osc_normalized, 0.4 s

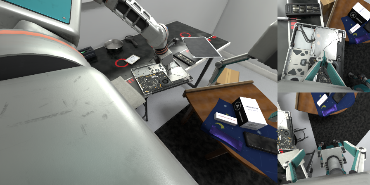R 493 47 254, 0 0 -100, 0 -100 0, 144. L 630 376 40, 40 -14 -91, -33 -94 0, 0. Camera 160 61 510, 38 50 -78, 80 -61 0

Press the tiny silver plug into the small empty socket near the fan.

[0.000, 0.000, 0.000, 0.000, 0.000, 0.000, -1.00, 0.002, 0.002, 0.022, 0.000, -0.001, 0.106, 1.00]
